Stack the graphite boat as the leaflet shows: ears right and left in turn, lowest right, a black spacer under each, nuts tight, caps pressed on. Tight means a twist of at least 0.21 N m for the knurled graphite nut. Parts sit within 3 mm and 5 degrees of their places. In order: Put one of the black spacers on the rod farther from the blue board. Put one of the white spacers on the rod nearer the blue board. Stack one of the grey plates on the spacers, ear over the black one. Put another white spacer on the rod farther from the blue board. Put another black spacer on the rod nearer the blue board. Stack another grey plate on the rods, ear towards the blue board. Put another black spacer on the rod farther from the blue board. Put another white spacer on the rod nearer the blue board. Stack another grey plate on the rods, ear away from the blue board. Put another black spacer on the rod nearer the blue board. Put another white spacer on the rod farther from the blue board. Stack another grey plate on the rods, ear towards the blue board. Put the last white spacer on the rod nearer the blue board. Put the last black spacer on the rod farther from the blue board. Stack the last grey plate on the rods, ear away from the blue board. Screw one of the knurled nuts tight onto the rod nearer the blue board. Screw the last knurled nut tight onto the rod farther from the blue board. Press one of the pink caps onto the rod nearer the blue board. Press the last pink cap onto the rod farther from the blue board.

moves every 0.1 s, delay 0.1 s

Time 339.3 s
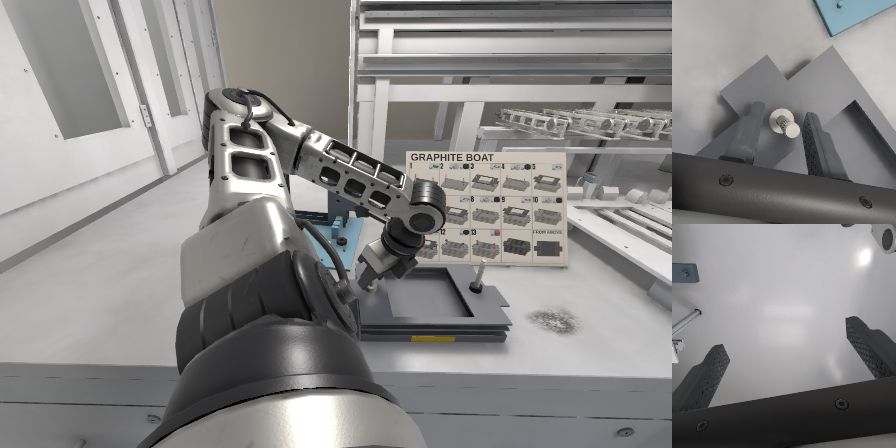C528 R561559098500600500477500597110e589527161 L517587358473590534577500563036e465511346 E577528

L489462518504493494500
L480477532508487489536
L474490543511483486500
L472497547512481485500
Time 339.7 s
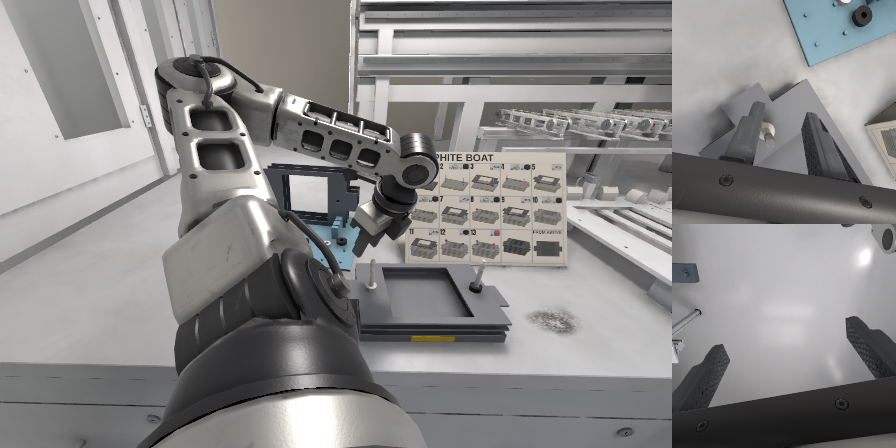C528 R561559098500600500477500597110e589527161 L512571366477590537570489571038e456502339 E577528

L471499548512480484500
L471499549513481484500e480503486
L470499549513481484500e483507490
L470500549513480484500e486508493
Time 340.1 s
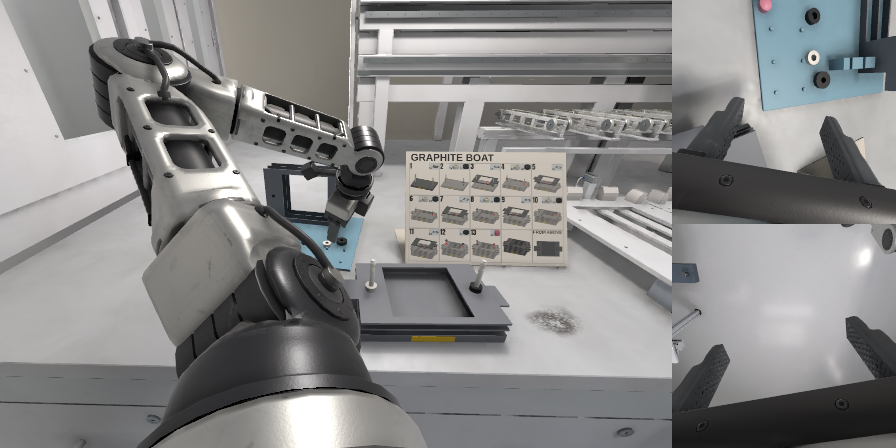C528 R561559098500600500477500597110e589527161 L500570386486587547542462582072e446500330 E577528

L470500548512480482500
L470501547512480479500
L468503545511478474500
L467505542510477470500
